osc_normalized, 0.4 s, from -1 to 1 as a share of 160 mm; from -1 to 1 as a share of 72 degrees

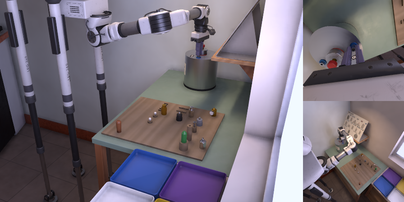R 669 310 218, 0 0 -100, -29 -96 0, 13. Base. Camera 1095 -1257 741, -37 81 -46, 91 41 0

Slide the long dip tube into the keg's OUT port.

[0.001, 0.000, -0.003, 0.000, 0.000, 0.000, 0.56, 0.000, 0.000, 0.000]
